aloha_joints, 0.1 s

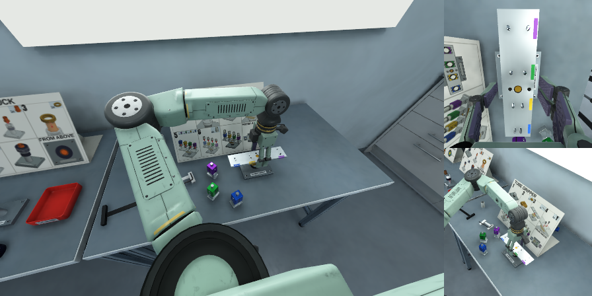R joints -26 105 85 118 75 88 -2, 575 -238 80, 0 0 -100, -100 -1 0, 76. Torso joints 619. Base. Head -12 48. Camera 233 -16 546, 65 -14 -74, -21 -98 0
[-0.458, 1.831, 1.484, 2.056, 1.301, 1.530, -0.041, 0.63, 0.619, 0.000, 0.000, 0.000, -0.211, 0.837]

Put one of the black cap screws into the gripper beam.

[-0.459, 1.838, 1.472, 2.053, 1.289, 1.537, -0.039, 0.63, 0.619, 0.000, 0.000, 0.000, -0.212, 0.836]
